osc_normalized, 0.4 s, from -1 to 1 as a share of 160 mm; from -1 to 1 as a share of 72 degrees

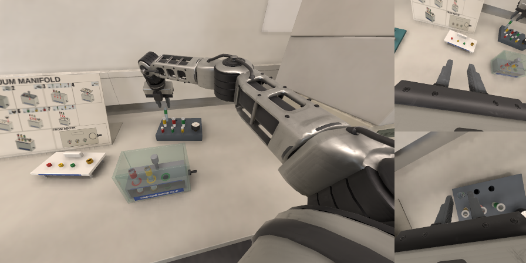R 675 -258 127, 36 -25 -90, -58 -82 0, 32. L 373 254 260, 71 -34 -62, -43 -90 0, 32. Base. Head -35 36. Camera 111 -51 393, 66 -47 -59, -58 -82 0

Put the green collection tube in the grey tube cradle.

[0.048, -0.033, -0.115, 0.000, 0.000, 0.000, 0.43, 0.000, 0.000, 0.000, 0.000, 0.000, 0.000, 0.42, 0.000, 0.000, 0.000, 0.000, 0.000]
